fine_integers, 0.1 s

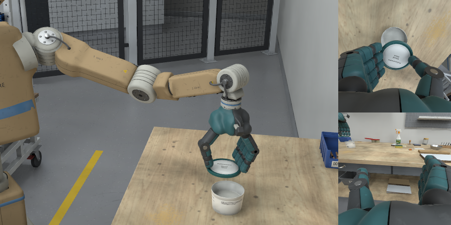R 635 -271 74, 65 75 -7, 76 -66 2, 156, tips 0 -96 181, 43 93 184, 14 93 184, -14 93 184, -43 93 184. L 600 562 152, -2 0 -100, -45 -89 1, 73, tips 0 54 180, 43 -45 184, 14 -45 184, -14 -45 184, -43 -45 184. Camera 1556 -369 868, -74 55 -39, 59 81 1
63494,-27129,7437,-17818,-8329,-16731,15640,0,-9582,18063,4273,9285,18368,1425,9285,18368,-1424,9285,18368,-4273,9285,18368,59970,56200,15243,30496,-7215,-229,7292,0,5414,18037,4273,-4456,18373,1425,-4460,18374,-1424,-4461,18374,-4273,-4452,18373

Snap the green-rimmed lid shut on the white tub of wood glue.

63635,-27121,7338,-17808,-8318,-16733,15640,0,-9581,18064,4273,9284,18368,1424,9284,18368,-1424,9284,18368,-4273,9284,18368,62410,55334,13498,30602,-7241,-231,5813,0,4092,17938,4273,-3900,18295,1424,-3902,18295,-1424,-3902,18295,-4273,-3899,18295
